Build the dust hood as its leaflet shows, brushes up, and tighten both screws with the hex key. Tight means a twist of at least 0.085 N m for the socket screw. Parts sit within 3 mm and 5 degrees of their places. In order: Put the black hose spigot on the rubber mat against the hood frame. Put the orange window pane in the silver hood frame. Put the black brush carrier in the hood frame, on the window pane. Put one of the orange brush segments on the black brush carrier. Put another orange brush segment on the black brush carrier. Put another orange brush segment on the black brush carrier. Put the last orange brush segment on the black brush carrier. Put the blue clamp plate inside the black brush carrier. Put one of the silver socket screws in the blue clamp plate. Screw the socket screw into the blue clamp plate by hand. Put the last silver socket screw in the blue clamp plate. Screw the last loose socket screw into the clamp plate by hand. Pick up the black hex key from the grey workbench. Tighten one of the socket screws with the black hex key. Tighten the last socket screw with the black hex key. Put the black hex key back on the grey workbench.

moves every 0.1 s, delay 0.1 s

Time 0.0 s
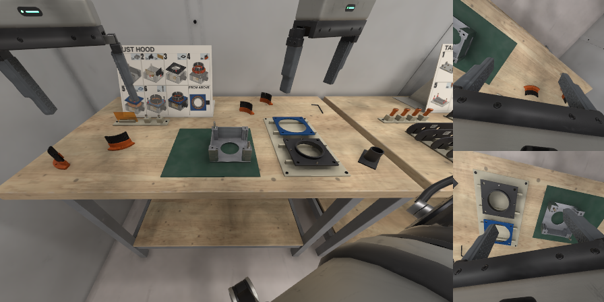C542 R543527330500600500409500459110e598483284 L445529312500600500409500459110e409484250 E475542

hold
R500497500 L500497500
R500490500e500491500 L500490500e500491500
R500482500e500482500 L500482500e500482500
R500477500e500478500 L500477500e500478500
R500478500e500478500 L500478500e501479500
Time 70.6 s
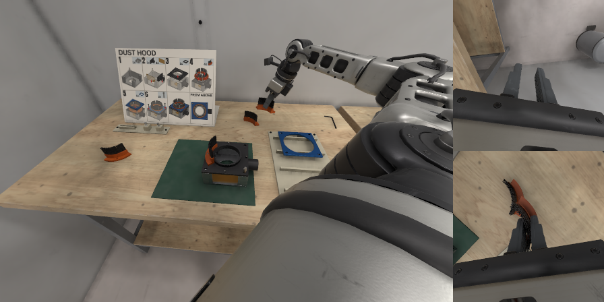C545 R540579392474595519556499583009e594531320 L400567243500600500457500410024e387522173 E456545

R470492457499488500500
R469492457499488500500
R468493457499488501500e501504498 Le500499500
R468493458499487501500
R468492458499487501500
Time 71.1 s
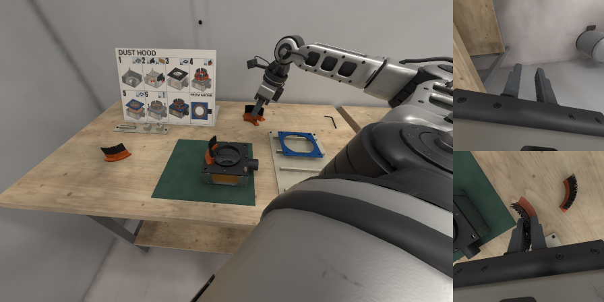C545 R523574369471595513537499593009e596532318 L400566243500600500457500410024e387522173 E456545

R468491458499488501500
R469491458500488501500
R470493459500488502500
R472496461500489502500
R481506474500493501500
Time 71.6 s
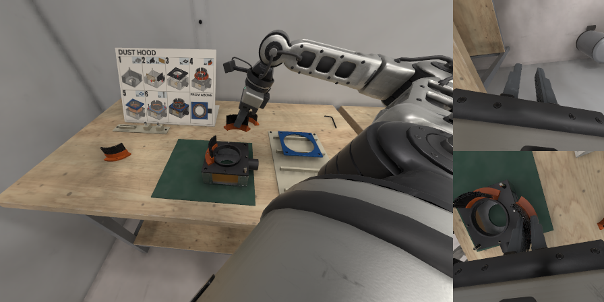C545 R508570348467594506517499599009e593531321 L400566243500600500457500410024e387522173 E456545

R492516489
R499515498499499500500
hold
hold
hold
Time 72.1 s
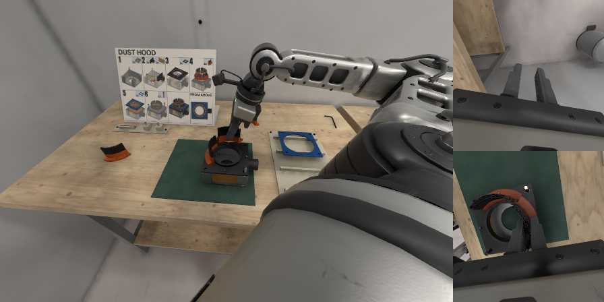C545 R503575341466594504510500600009e591530323 L400566243500600500457500410024e387522173 E456545

R500501500
R499503501500501501500
R499505501500503501500
R499506501499503500500
R499506501499503500500
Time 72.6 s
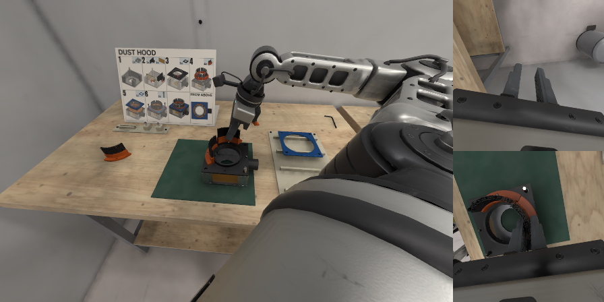C545 R502577342466594504513500599009e591530323 L400566243500600500457500410024e387522173 E456545

R499506501
R500506500
R500506499
R500506499
R500505499
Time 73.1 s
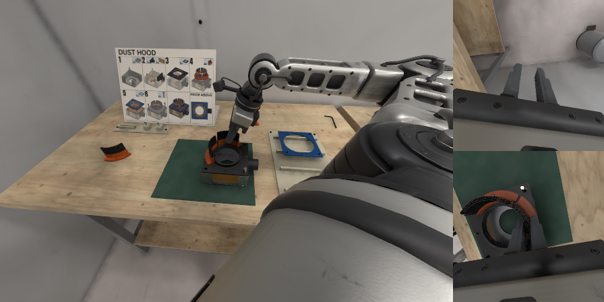C545 R502580342466594504515501599009e591531323 L400566243500600500457500410024e387522173 E456545

R499505499
hold
R500500500500500500500
hold
hold
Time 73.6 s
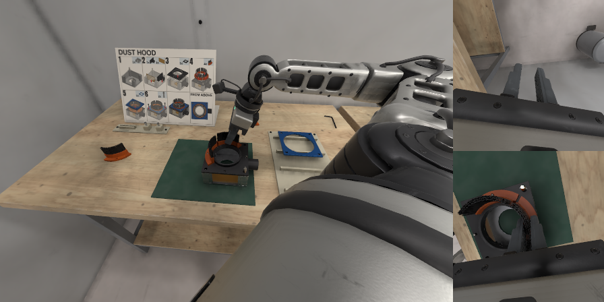C545 R502580341466594505515500599009e591531323 L400566243500600500457500410024e387522173 E456545

hold
hold
hold
R500500500499500500515
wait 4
R500488499
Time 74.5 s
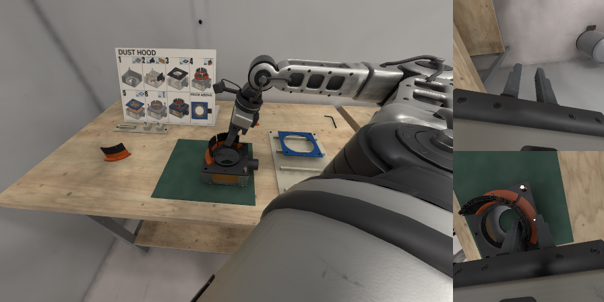C545 R502580341466594504515501599024e591531323 L400566243500600500457500410024e387522173 E456545

R501470499500500500540
R505466509498503498540
R511474522496507495538
R515489534494509493500
R518504541493511491500
